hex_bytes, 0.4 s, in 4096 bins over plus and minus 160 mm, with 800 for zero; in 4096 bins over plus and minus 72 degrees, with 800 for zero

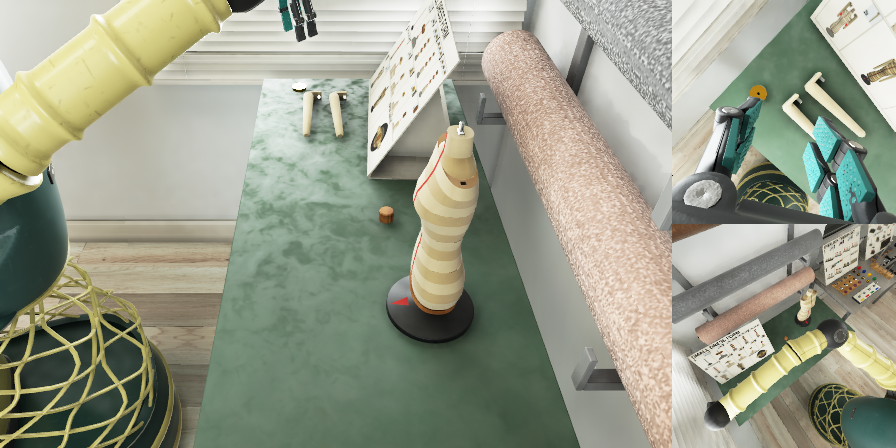R -82 511 1265, 14 99 7, 49 -1 -87, 56. Base. Camera 698, 0 66 75, 100 -1 0

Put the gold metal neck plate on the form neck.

812689B1283E7956487F3800800800
